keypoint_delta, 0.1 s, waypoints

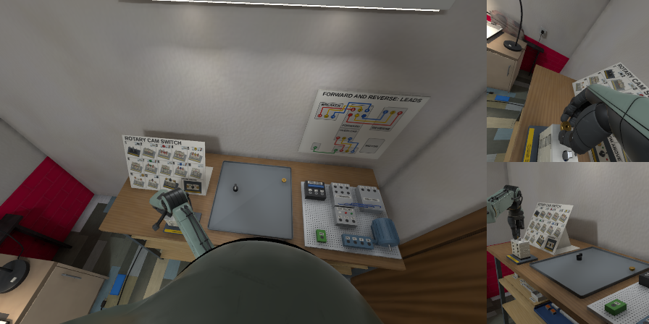R -342 843 367, 0 100 0, -81 0 59, 16, tips 20 39 148, 31 74 150, 8 75 150, -14 52 67. Base. Camera 952, 0 79 61, 100 0 0

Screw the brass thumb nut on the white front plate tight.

R501500500486500508513500494t502510498i499494498m500497498r500499500 B501500500
